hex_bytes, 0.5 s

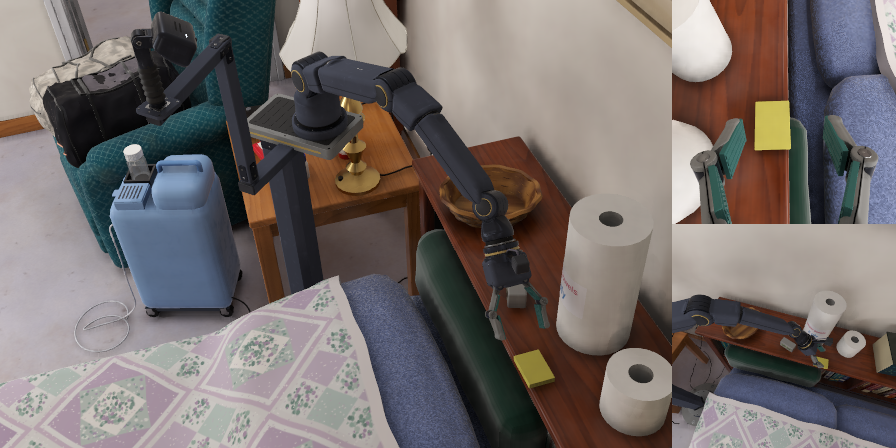R 223 1113 947, 17 73 -66, -97 0 -25, 71. Camera 1211, -7 66 75, 100 10 0

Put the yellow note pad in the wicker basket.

75F734A5B7F98AC805434
